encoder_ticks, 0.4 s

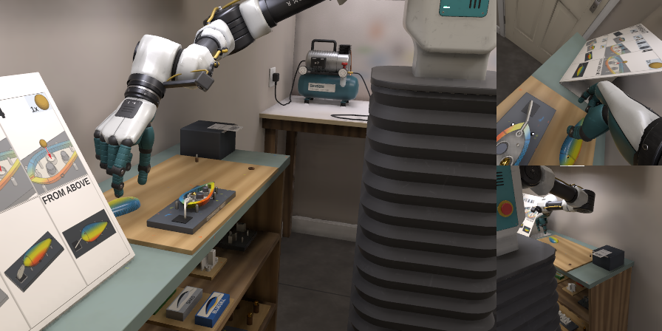R joints -12 65 99 49 -46 20, 439 -534 81, 1 -4 -100, 99 -10 1, 36, tips 15 12 125, 15 82 125, 7 44 74, -10 40 66, -22 39 59. Torso joints 422. Base. Camera 1162 -167 352, -93 -22 -28, -24 97 3
1913,2789,3173,2605,1528,2275,36,15,12,125,15,82,125,7,44,74,-10,40,66,-22,39,59,422,0,0,2048

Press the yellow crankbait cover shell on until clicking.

1939,2717,3180,2375,1383,2638,36,15,11,124,15,81,125,7,44,74,-10,40,65,-21,39,59,422,0,0,2048
